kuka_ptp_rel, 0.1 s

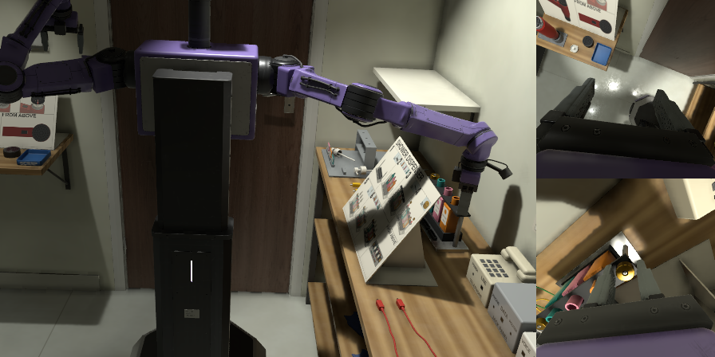R joints 89 144 72 60 -54 -89 -126, -148 -765 140, 0 0 -100, -92 40 0, 36. L joints 105 123 127 138 -20 -138 -101, 257 449 453, 41 14 -90, 20 -98 -7, 94. Torso joints 824. Base. Camera -1521 -147 828, 91 -4 -41, -2 -100 5

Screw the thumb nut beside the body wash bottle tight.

R: PTP_REL {A1 -0.01, A2 -0.01, A3 -0.01, A4 -0.03, A5 -0.01, A6 -0.03, A7 -0.10}
R: GRIP(0.0)
